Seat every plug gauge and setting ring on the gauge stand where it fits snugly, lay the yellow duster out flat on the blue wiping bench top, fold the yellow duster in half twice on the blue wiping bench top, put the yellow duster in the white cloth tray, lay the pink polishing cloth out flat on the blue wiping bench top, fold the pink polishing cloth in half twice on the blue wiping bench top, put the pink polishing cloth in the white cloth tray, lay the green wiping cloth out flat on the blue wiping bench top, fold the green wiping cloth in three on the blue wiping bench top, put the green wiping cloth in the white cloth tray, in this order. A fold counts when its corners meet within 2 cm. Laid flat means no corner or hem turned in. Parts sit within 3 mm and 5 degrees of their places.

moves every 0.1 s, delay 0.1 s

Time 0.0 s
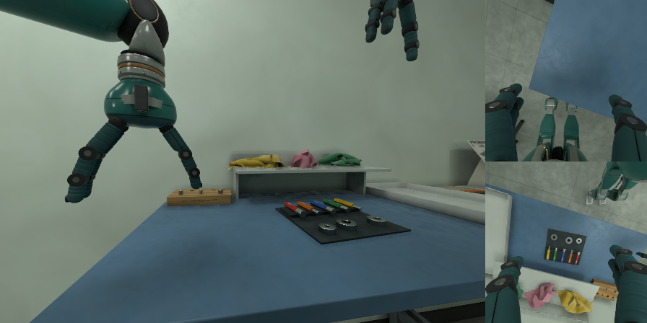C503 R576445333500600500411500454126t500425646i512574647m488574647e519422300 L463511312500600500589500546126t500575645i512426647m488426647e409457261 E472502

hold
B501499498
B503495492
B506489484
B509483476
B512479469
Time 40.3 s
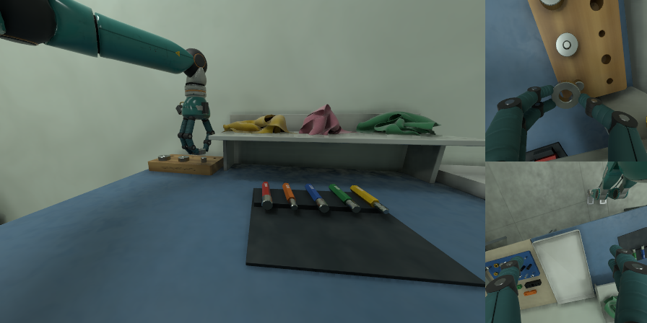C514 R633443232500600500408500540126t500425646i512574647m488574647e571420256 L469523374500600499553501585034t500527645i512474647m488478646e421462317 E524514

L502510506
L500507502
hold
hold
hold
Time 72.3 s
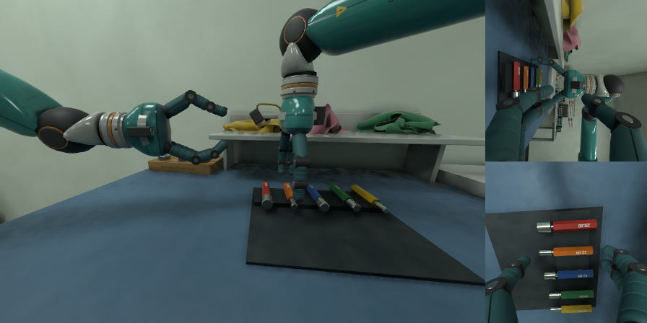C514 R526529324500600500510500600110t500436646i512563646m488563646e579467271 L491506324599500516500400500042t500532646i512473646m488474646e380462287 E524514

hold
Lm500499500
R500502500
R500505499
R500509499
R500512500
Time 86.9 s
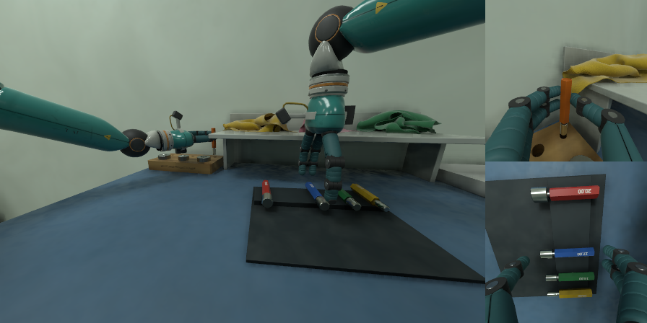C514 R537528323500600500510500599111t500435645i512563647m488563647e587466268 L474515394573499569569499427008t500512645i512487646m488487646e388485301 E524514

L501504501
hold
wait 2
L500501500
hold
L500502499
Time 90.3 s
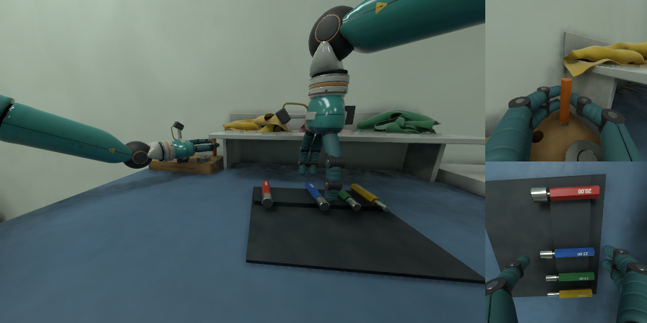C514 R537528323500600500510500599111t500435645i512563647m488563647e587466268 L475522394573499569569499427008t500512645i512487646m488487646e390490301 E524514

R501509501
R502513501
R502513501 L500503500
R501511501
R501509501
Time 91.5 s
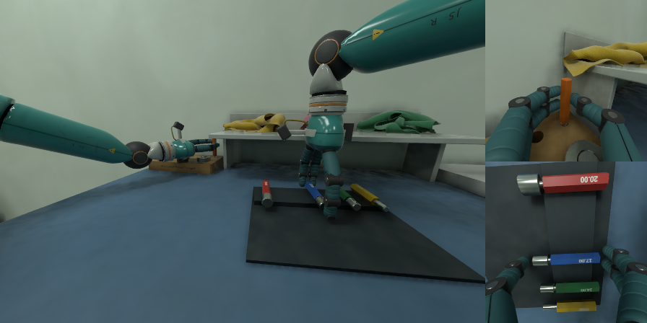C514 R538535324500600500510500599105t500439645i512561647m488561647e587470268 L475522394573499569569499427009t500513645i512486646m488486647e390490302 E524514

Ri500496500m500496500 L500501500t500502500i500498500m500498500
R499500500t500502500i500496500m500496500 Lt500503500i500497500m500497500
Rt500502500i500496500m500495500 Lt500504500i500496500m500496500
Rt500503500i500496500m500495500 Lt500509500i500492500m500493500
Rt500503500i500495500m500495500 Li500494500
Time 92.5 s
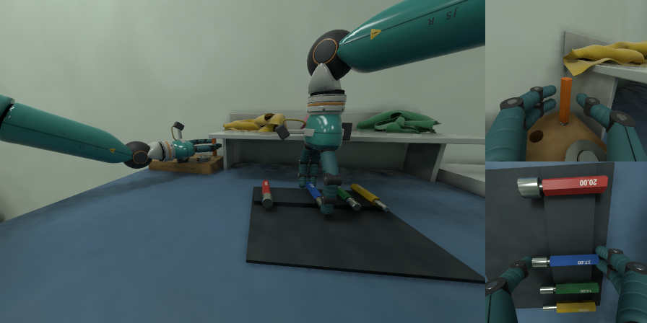C514 R537535324500600500510500599091t500444646i512552647m488553647e586470268 L475522394573499569569499427030t500524645i512477647m488477647e390490301 E524514

Rt500514501i500489501m500489501
Rt500515500i500488500m500487500
L500500499t500502500i500498500m500498500
R500499500 L497499497
R500497500i500490500 L493498493
R500494499 L487496487
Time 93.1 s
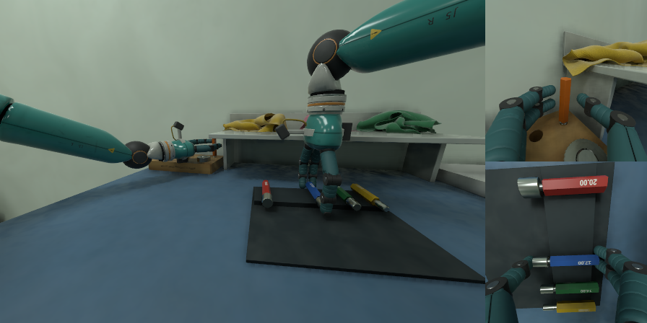C514 R537535324500600500510500599089t500445646i512550647m488552647e586470268 L474522393573499569569499427032t500525645i512476647m488476647e390489301 E524514

R500492498 L483494481
R500489498 L482490476498502498500
R500486498500499500500 L484487472495503496500
R500483498500498500500 L490485469492505494500
R500481497 L495483466490507493500
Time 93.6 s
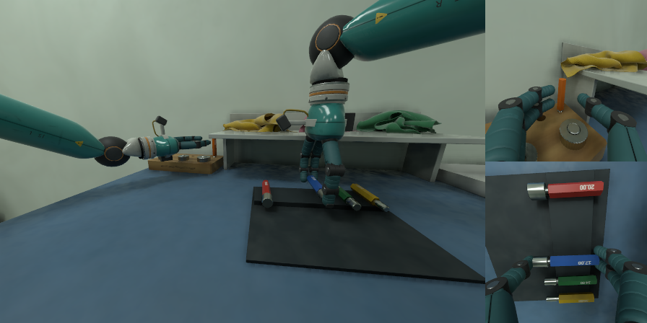C514 R537529323500600500509500600089t500445645i512550647m488552647e587466268 L466517381574500567567493426033t500526645i512475647m488475647e380476293 E524514

R500481497500498500500 L497483464489508492500
R500481497 L497484464488509491500
R498482498500498500500 L499486466487508492500
R497483499499498500500 L502487469487508492500
R495485499499497500500 L505490471487507492500
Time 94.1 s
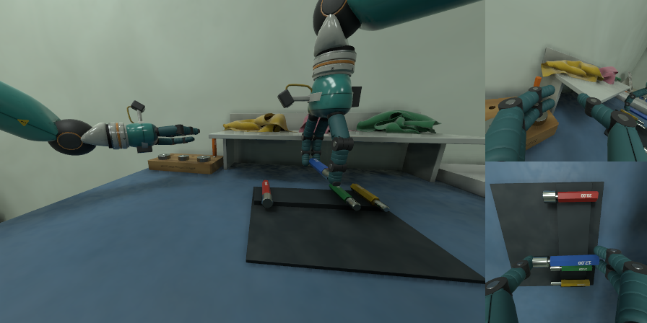C514 R537519322500600500506500600089t500445645i512550647m488552647e588461267 L465508362583502556553467422033t500526645i512475647m488475647e376459286 E524514

R493487500500497500500 L507492474486507493500
R492488501500498500500 L509494477486506493500
R492488501500498500500 L510495479486506493500
R491490501500497500500 L511497481485506494500
R490492501500497500500 L513497483485506494500
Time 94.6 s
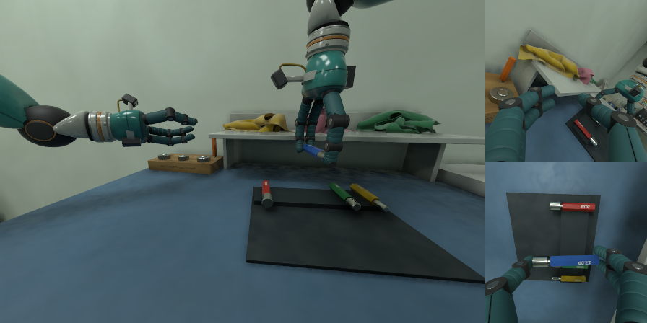C514 R533513322500600500502500600089t500445645i512550647m488552647e585458268 L469505349589503546540443428033t500526645i512475647m488475647e376454284 E524514

R490494501500497500500 L514498484485505494500
R489494502500497500500 L514499485485505494500
R488494502500497500500 L514499485485505494500
R488494502500497500500 L514499485485505495500
R489494502500497500500 L514500485485505495500
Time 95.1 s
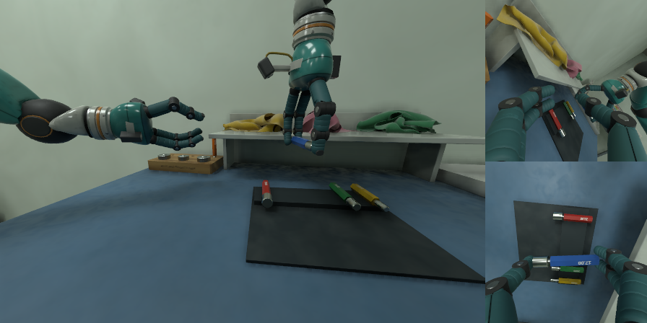C514 R527509323500600500496500600089t500445645i512550647m488552647e580456270 L476504340593504536525421444033t500526645i512475647m488475647e376454284 E524514

R488494501500497500500 L514500485485505494500
R488494501500497500500 L514499486485505494500
R489493502501497500500 L515498486485505495500
R489494502500497500500 L516499486485505495500
R490494501500497500500 L518501486485505494500
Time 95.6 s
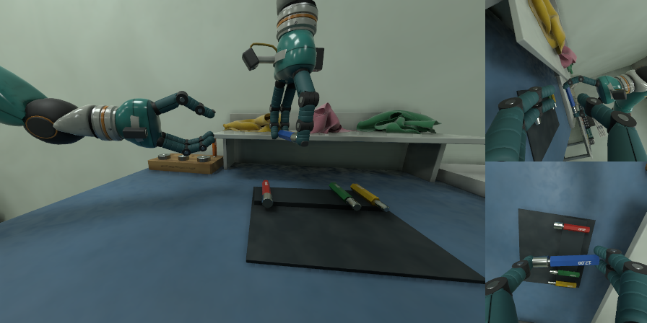C514 R521506323500600500490500600089t500445645i512550647m488552647e575455272 L484504332596504527513406467033t500526645i512475647m488475647e376457285 E524514

R490495501500497500500 L521502487485505495500
R492495501500498500500 L525501489486505495500
R494496501500498500500e496499500 L528500494488504496500e508522515
R496497501e497496500 L529500499491503498500
L528501503494502499500
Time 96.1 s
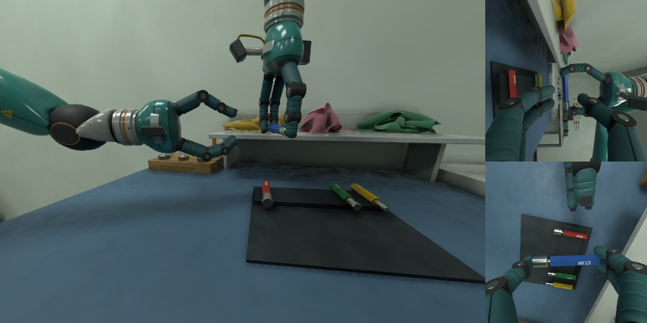C514 R517503324500600500485500599089t500445645i512550647m488552647e570453273 L496504326598500518501400492033t500526645i512475647m488475647e378467291 E524514

L525501505496501499500
L519500504497501500500
L513501502
hold
L502500500500500500500
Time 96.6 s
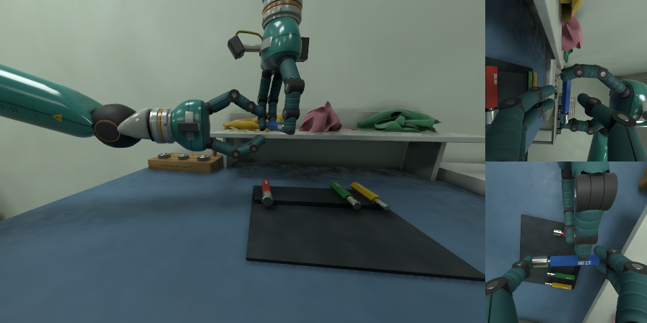C514 R516502324500600500485500599089t500445645i512550647m488552647e570452273 L508504328599500515500400500033t500526645i512475647m488475647e384477298 E524514

hold
hold
L503500501
L506500501
L509499501
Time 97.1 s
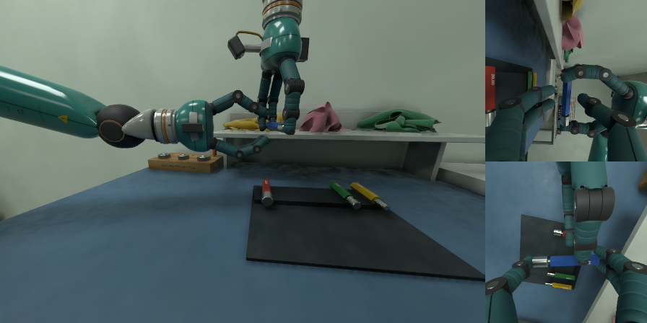C514 R516502324500600500485500599089t500445645i512550647m488552647e570452273 L510504328599500515500400500033t500526645i512475647m488475647e385478299 E524514

L510499501
L510498501
L508499500
R500500500 L505499500
hold
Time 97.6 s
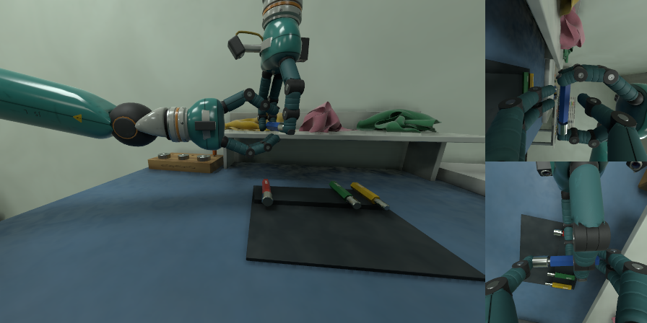C514 R516502324500600500485500599089t500445645i512550647m488552647e570452273 L514503328599500515500400500033t500526645i512475647m488475647e387483300 E524514

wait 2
L499501500t500495500i500505500m500506500
L499502500
Lt500495500i500505500m500506500
Lt500495500i500505500m500506500
Lt500495500i500505500m500506500
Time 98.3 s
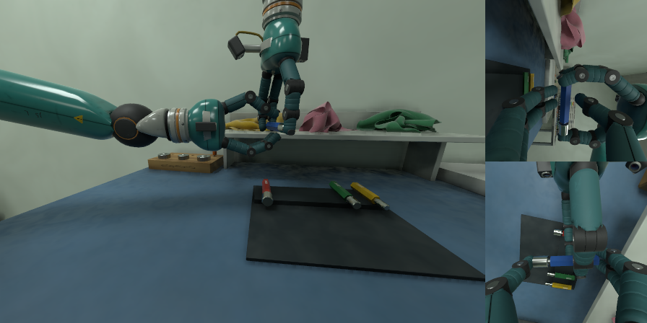C514 R516502324500600500485500599089t500445645i512550647m488552647e570452273 L514503328599500515500400500024t500521645i512480647m488480647e387483300 E524514

Lt500495500i500505500m500506500
Lt500495500i500505500m500506500
Lt500495500i500505500m500501499
Lt500500501i500506500m500500499
Lt500495498i500504498m500507498
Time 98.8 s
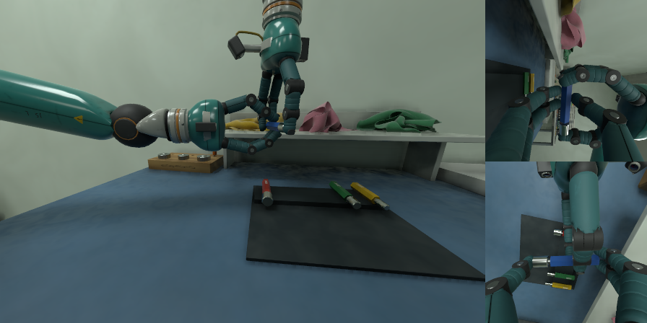C514 R516502324500600500485500599089t500445645i512550647m488552647e570452273 L514503328599500515500400500012t500515646i512486647m488486647e387483300 E524514

Lt500485493i500511495m500515495
Lt500476487i500518491m500521491
Lt500475486i500520491m500522490
Li500520491
Rt500511501i500493500m500491500
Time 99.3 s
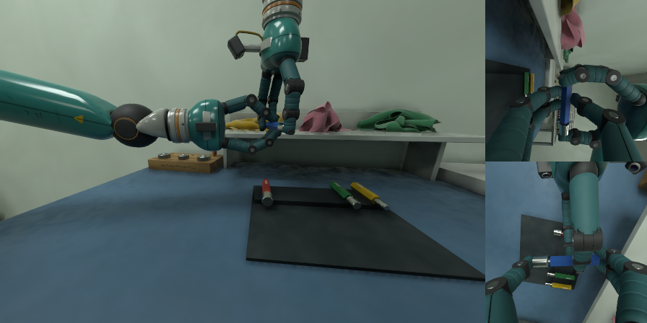C514 R516502324500600500485500599089t500445645i512549647m488552647e570452273 L514503328599500515500400500009t500513645i512487646m488487647e387483300 E524514

Rt500504500i500498500m500497500 L500500500
Rt500499500i500501500m500501500
Rt500498500i500502500m500502500
Rt500497500i500503500m500503500
Rt500496500i500504500m500504500
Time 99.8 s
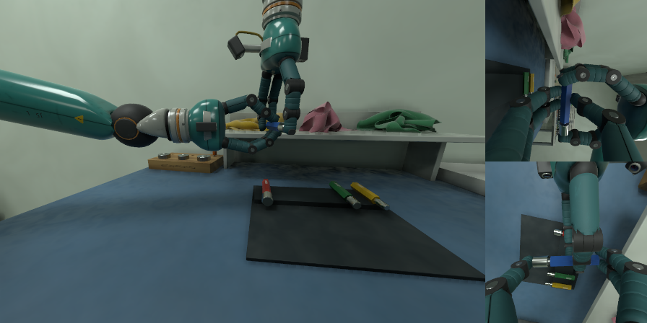C514 R516502324500600500485500599094t500442645i512552647m488554647e570452273 L514503328599500515500400500008t500513645i512487646m488487647e387483300 E524514

Rt500491500i500513500m500510500
Rt500493500m500508500
Rt500496500i500508499
Rm500502500
hold
hold
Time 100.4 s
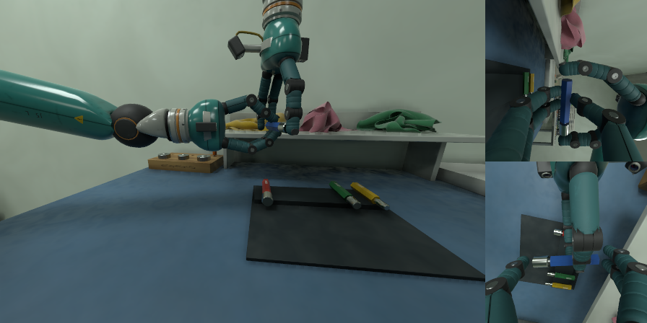C514 R516502324500600500485500599112t500434645i512564647m488564647e570452273 L514503328599500515500400500008t500513645i512487646m488487647e387483300 E524514

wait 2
R501500500
R504498500
R508497500
R513495500
R517495500
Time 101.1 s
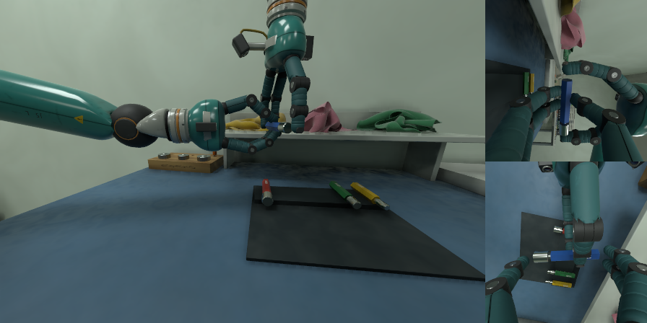C514 R519501324500600500485500599113t500434645i512564646m488564647e571451272 L514503328599500515500400500008t500513645i512487646m488487647e387483300 E524514

R515495500
R511497500
hold
R502500500
hold
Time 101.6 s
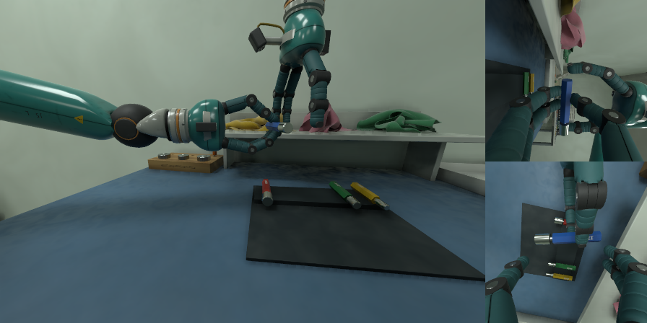C514 R525500324500600500485500599113t500434645i512564646m488564647e576451271 L514503328599500515500400500008t500513645i512487646m488487647e387483300 E524514

hold
L496500500502499500500
R501500499 L489499499504499501500
R502499498 L480499497508498502500
R504499498 L473499496512497502500
R507501497500501500500 L470499498515496503500
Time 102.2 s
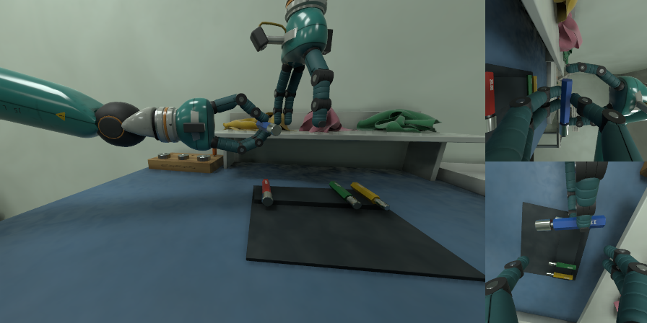C514 R526499324500600500485500599113t500434645i512564646m488564647e577451270 L506503328598501518503401488008t500513645i512487646m488487647e382477295 E524514

R509503497 L470499501516496503500
R512505497500502500500 L471499505516495504500
R515507497500503500500 L473498509516495505500
R518508497500503500500 L476498513515495506500
R520508497500504500500 L478499516515495506500
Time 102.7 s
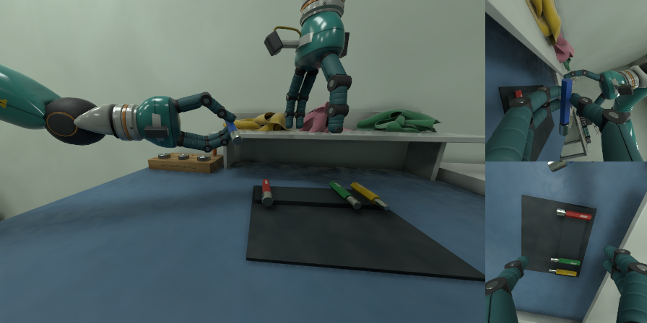C514 R533502322500600500489500599113t500434645i512564646m488564647e584452268 L491503331596503527514409461008t500513645i512487646m488487647e377463288 E524514

R521509497500504500500 L479499517515495506500
R520510497500504500500 L479500517515494506500
R520510496500504500500 L479500517515494506500
R519509496500504500500 L479500518515494506500
R519509495500504500500 L479501518515495506500
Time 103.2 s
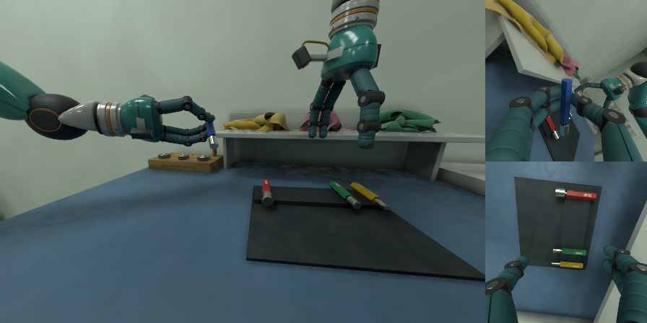C514 R543507320500600500496500600113t500434645i512564646m488564647e591455265 L481502340593505537527424441008t500513645i512487646m488487647e376456285 E524514

R519509495500504500500 L479501518515495506500
R519509495499504500500 L479500519515494506500
R519509496499504500500 L479501520515494506500
R518509497500504500500 L481502521514494507500i500521490
R516510498500504500500 L483502523514493507500
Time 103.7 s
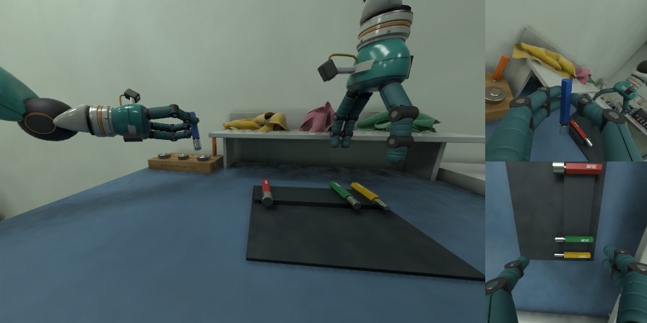C514 R553512318500600500504500600113t500434645i512564646m488564647e599457260 L469503350588503547542447426008t500513645i512487646m488487647e377452284 E524514

R514510498500503500500 L484502526514493507500
R513511498500502500500 L485503529513493507500
R511511499500502500500 L488503532513492507500
R508511499500502500500 L490504535512491507500
R505511499 L493505537510491507500
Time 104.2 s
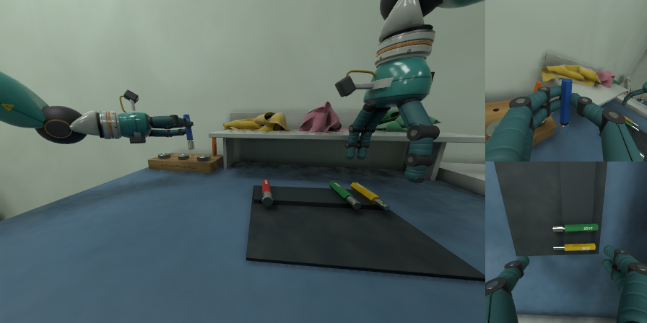C514 R560517317500600500509500600113t500434645i512564646m488564647e604460257 L461504366580501559557473423008t500513645i512487646m488487647e376458285 E524514

R502511500 L496506538509491507500
R500510501e498502500 L499506539509491507500
R500510502 L501507538508491507500
R501509504 L503508533506492506500
R502512504 L505514527504494504500
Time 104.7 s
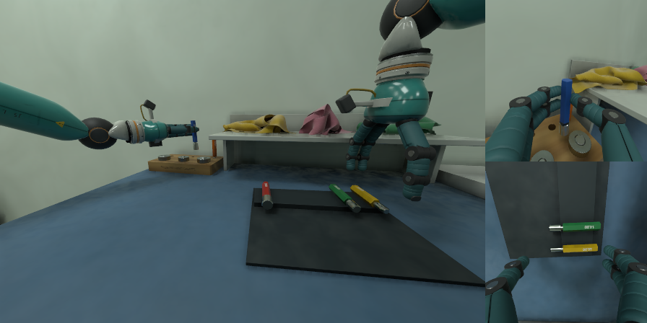C514 R562525317500600500508500600113t500434645i512564646m488564647e606464256 L460510385569500572572494431008t500513645i512487646m488487647e379476288 E524514

R501506506 L507510519503497502500
R501506507 L507511512501498502500
R501505506 L506509507
R501504504 L505507505500499501500
R501502502
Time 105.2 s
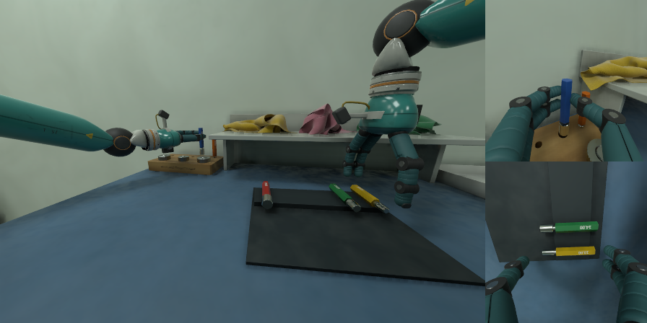C514 R562529320500600500508500600113t500434645i512564646m488564647e604467258 L464516393566501575575499434008t500513645i512487646m488487647e384487293 E524514

R500501501 L501501501
hold
hold
L499500500
L499501501
L499502501
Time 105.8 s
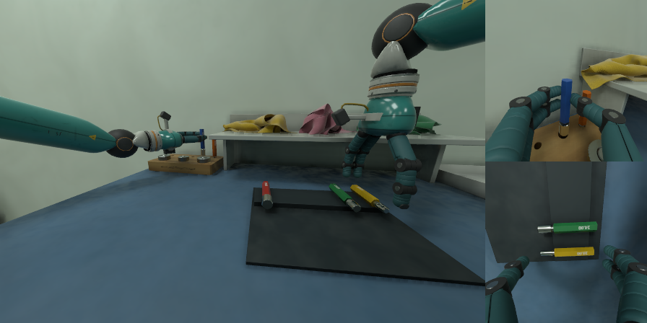C514 R562529321500600500508500600113t500434645i512564646m488564647e604467258 L464516394565501576576499435008t500513645i512487646m488487647e385489293 E524514

L499502501
L500501501
hold
L500500500
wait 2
L500501500
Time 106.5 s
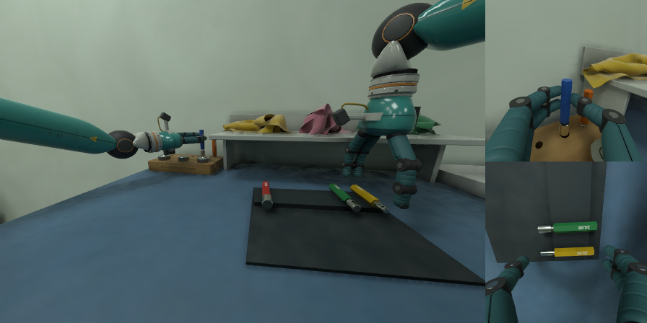C514 R562529321500600500508500600113t500434645i512564646m488564647e604467258 L464517394565501576576499435008t500513645i512487646m488487647e385489293 E524514

L501501500
L501502500
L501502500
L500503499
L500503499
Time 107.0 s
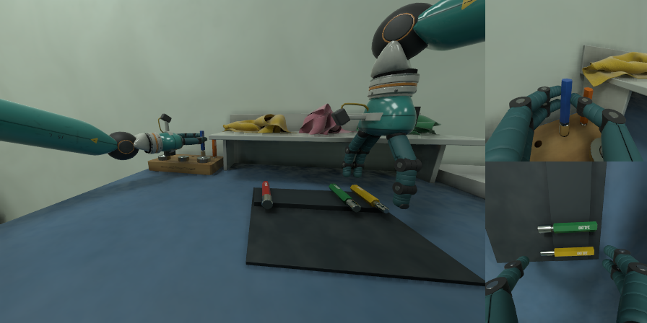C514 R562529321500600500508500600113t500434645i512564646m488564647e604467258 L464518394565501576576499435008t500513645i512487646m488487647e386490294 E524514

L500503500
L500503500
L500502500
L499501500
hold
